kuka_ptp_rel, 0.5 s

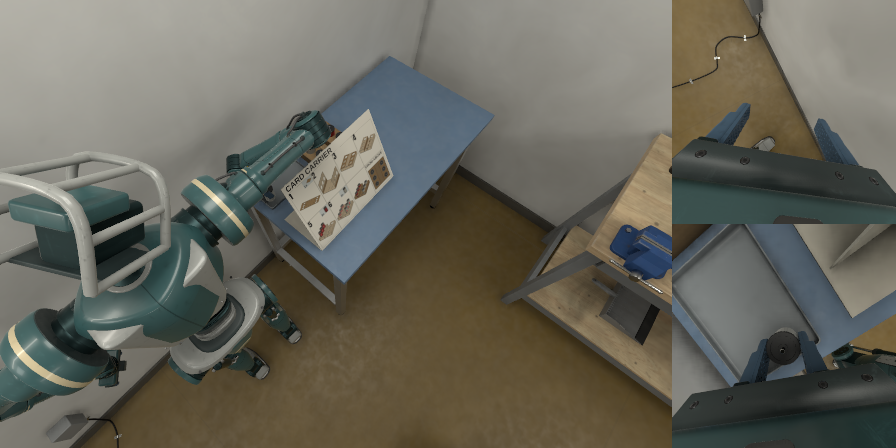R joints 51 94 -92 132 -124 76 161, 211 -431 905, -12 -28 -95, -92 38 1, 39. L joints 41 59 -122 97 1 -48 -26, 225 383 667, 26 22 -94, 76 -65 5, 90. Torso joints 489. Base. Camera -418 -126 1975, 29 -31 -90, -75 -66 -2

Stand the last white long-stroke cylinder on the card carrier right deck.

R: PTP_REL {A1 6.93, A2 10.05, A3 2.59, A4 -4.87, A5 5.63, A6 -4.19, A7 -36.32}
R: GRIP(33.3)
L: PTP_REL {A1 0.11, A2 0.12, A3 -0.02, A4 0.20, A5 0.07, A6 -0.07, A7 -0.10}
SET_torso({t1 -0.8})
